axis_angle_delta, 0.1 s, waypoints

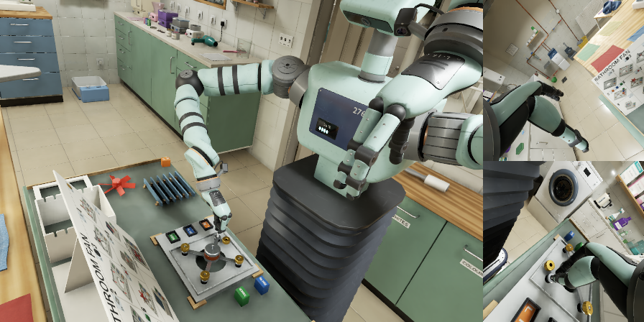R 362 -104 915, 0 0 -100, 9 100 0, 0, tips 13 32 105, 14 43 105, 5 36 62. L 511 267 1368, 0 0 -100, -100 0 0, 81, tips 13 10 103, 18 -89 104, 3 -90 105. Base. Camera 797 367 1512, -62 -60 -51, -75 65 14

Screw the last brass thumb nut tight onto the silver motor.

right position: -0.2 0.3 0.8; rotation: -0.63 0.10 -0.77 0.6; gripper: 0.9; thumb: 0.0 -1.0 0.0; index: -0.1 1.4 0.0; middle: 0.0 0.0 0.0
left position: 0.0 0.0 0.0; rotation: -0.21 0.97 0.15 0.2
base: 0.0 0.0 0.0
